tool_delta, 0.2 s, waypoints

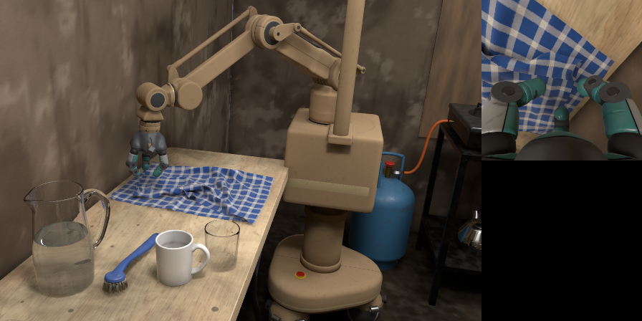R -261 506 1261, -10 99 -1, -96 -10 26, 46, tips 0 -33 120, 29 17 120, -29 17 120. Camera 592, 1 35 94, 100 -4 0

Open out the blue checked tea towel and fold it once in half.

R505504511504499493510t500493500i506503500m494503500
